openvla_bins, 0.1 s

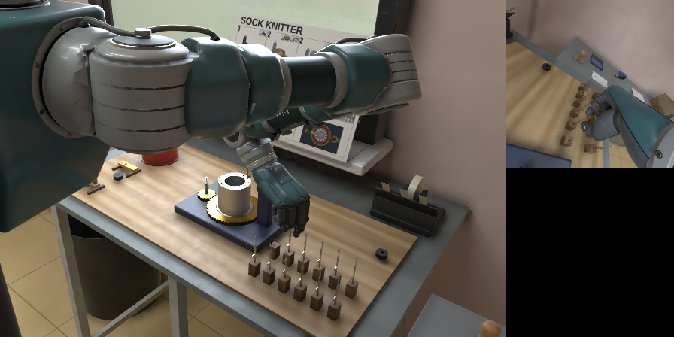R 74 119 903, 3 91 42, 72 27 -64, 5, tips 15 32 124, 16 61 126, 7 44 74, -10 40 66, -21 39 60. Base. Camera 636, 4 -88 -48

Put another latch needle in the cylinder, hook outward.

128 128 128 128 128 128 8 128 130 128 128 125 128 128 128 128 128 128 128 128 128 128 128 128 128
